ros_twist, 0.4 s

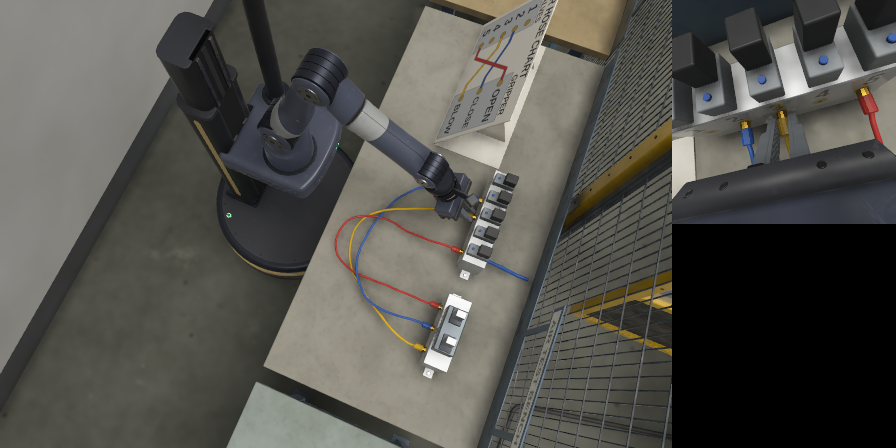R 607 -26 908, 59 1 -81, 2 -100 0, 13. Base. Camera 501 -540 2292, -14 24 -96, 91 41 -3

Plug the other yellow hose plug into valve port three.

twist: {linear: {x: 0.006, y: 0.001, z: 0.000}, angular: {x: 0.00, y: 0.00, z: 0.00}}
gripper: {position: 0.023}
cmd_vel: {linear: {x: 0.000, y: 0.000}, angular: {z: 0.000}}
